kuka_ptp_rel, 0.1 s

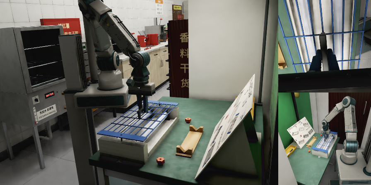R joints 96 35 44 119 -38 41 -95, 276 -373 116, 0 0 -100, -93 36 0, 14. Torso joints 571. Base. Camera 360 -1363 485, -9 96 -28, 99 8 -7

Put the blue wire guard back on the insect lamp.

PTP_REL {A1 -0.10, A2 0.12, A3 -0.12, A4 -0.02, A5 -0.11, A6 -0.09, A7 0.09}
GRIP(0.0)
